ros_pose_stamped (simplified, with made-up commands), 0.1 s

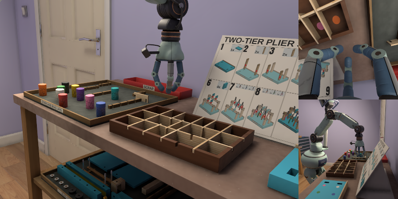R 557 -4 94, 0 0 -100, 46 89 0, 25, tips 0 -21 146, 17 10 146, -18 10 146. Base. Camera 84 -712 280, 48 84 -26, 87 -49 4
pose: {position: {x: 0.5568, y: -0.0044, z: 0.0939}, orientation: {x: 0.235, y: 0.972, z: 0.000, w: 0.001}}
gripper: {position: 0.0250}
thumb: {thumb_x: 0.0000, thumb_y: -0.0207, thumb_z: 0.1461}
index: {index_x: 0.0175, index_y: 0.0102, index_z: 0.1465}
middle: {middle_x: -0.0179, middle_y: 0.0102, middle_z: 0.1465}
base: {forward: 0.0000, left: 0.0000, turn_left: 0.000}

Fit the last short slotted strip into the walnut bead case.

pose: {position: {x: 0.5565, y: 0.0267, z: 0.0939}, orientation: {x: 0.306, y: 0.952, z: -0.001, w: 0.001}}
thumb: {thumb_x: 0.0000, thumb_y: -0.0208, thumb_z: 0.1461}
index: {index_x: 0.0175, index_y: 0.0103, index_z: 0.1464}
middle: {middle_x: -0.0177, middle_y: 0.0107, middle_z: 0.1465}
